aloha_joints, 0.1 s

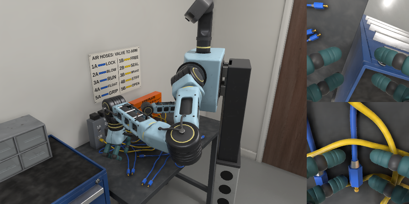R joints 3 8 -32 95 8 -95 88, 361 -102 816, -2 -2 -100, 56 -83 0, 25, tips 19 -21 109, 19 21 109, -19 21 108, -19 -21 109. L joints -39 64 33 135 69 -97 -62, 301 371 1031, 0 0 -100, 0 100 0, 34, tips 19 25 110, 19 -25 109, -19 -25 109, -19 25 110. Torso joints 831. Base. Camera -79 995 1549, 32 -87 -37, -94 -34 -2
[-0.687, 1.120, 0.573, 2.354, 1.210, -1.696, -1.079, 0.30, 0.019, 0.025, 0.110, 0.019, -0.025, 0.109, -0.019, -0.025, 0.109, -0.019, 0.025, 0.110, 0.049, 0.141, -0.560, 1.658, 0.145, -1.653, 1.543, 0.22, 0.019, -0.021, 0.109, 0.019, 0.021, 0.109, -0.019, 0.021, 0.108, -0.019, -0.021, 0.109, 0.831, 0.000, 0.000, 0.000]

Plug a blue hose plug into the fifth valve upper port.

[-0.683, 1.125, 0.570, 2.349, 1.213, -1.695, -1.079, 0.31, 0.019, 0.026, 0.110, 0.019, -0.025, 0.109, -0.019, -0.026, 0.110, -0.019, 0.026, 0.110, 0.055, 0.138, -0.559, 1.636, 0.154, -1.634, 1.532, 0.14, 0.019, -0.016, 0.109, 0.019, 0.016, 0.109, -0.019, 0.018, 0.110, -0.019, -0.016, 0.109, 0.830, 0.000, 0.000, 0.000]
